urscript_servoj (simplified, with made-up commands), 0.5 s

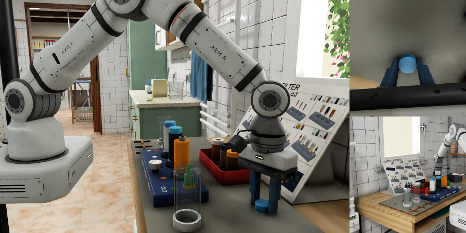R joints 23 48 84 0 48 -57, 634 -240 26, 0 0 -100, -57 83 0, 33. Torso joints 455. Base. Camera 422 -761 309, 4 98 -18, 100 -4 0
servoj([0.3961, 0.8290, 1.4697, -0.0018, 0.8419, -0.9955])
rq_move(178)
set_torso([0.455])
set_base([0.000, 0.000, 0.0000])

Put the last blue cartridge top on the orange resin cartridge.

servoj([0.3970, 0.7931, 1.4616, -0.0018, 0.8862, -0.9964])
rq_move(204)
set_base([0.000, 0.000, -0.0001])
